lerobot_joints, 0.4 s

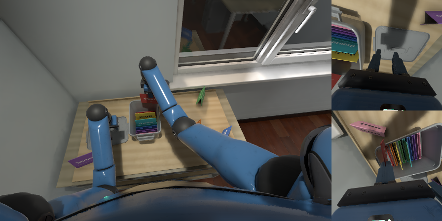R joints -23 40 74 0 -111 -56, 615 10 228, 5 2 -100, -98 20 -5, 1. L joints 1 3 120 -3 -112 1, 463 236 166, 18 5 -98, -6 100 4, 34. Torso joints 742. Base. Camera 100 -9 854, 54 -7 -84, -13 -99 0
{"right_j1.pos": -22.9, "right_j2.pos": 40.4, "right_j3.pos": 74.1, "right_j4.pos": -0.1, "right_j5.pos": -111.2, "right_j6.pos": -55.8, "right_grip.pos": 1, "left_j1.pos": 1.5, "left_j2.pos": 2.9, "left_j3.pos": 119.7, "left_j4.pos": -2.8, "left_j5.pos": -112.1, "left_j6.pos": 0.5, "left_grip.pos": 36, "t1.pos": 742.1, "forward.pos": 0.0, "left.pos": 0.0, "turn_left.pos": 0.0}

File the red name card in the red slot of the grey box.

{"right_j1.pos": -27.0, "right_j2.pos": 48.1, "right_j3.pos": 59.8, "right_j4.pos": 0.1, "right_j5.pos": -107.8, "right_j6.pos": -62.5, "right_grip.pos": 0, "left_j1.pos": 5.3, "left_j2.pos": -1.9, "left_j3.pos": 123.9, "left_j4.pos": -11.3, "left_j5.pos": -111.3, "left_j6.pos": 23.1, "left_grip.pos": 36, "t1.pos": 742.1, "forward.pos": 0.1, "left.pos": 0.0, "turn_left.pos": 0.0}
